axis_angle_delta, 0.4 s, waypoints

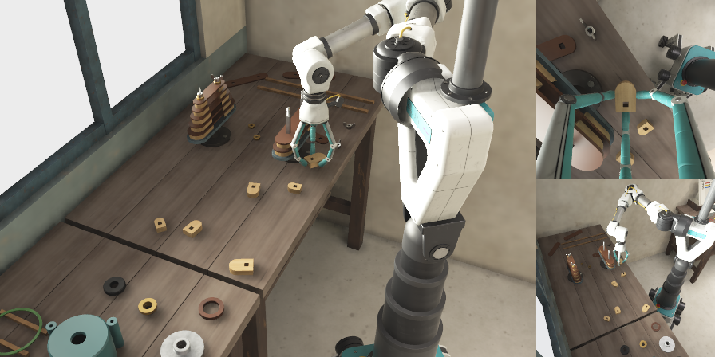R 151 -448 44, 0 0 -100, 22 98 0, 39, tips 0 -27 199, 23 14 199, -21 12 199. Base. Camera 481 841 1051, -12 -77 -63, -98 17 -3

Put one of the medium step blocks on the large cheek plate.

position: 0.0 0.0 0.8; rotation: 0.25 0.65 0.72 0.1; gripper: 2.4; thumb: 0.0 0.4 -0.1; index: -0.5 -0.6 -0.2; middle: 0.1 -0.1 0.0
base: 0.0 0.0 0.0
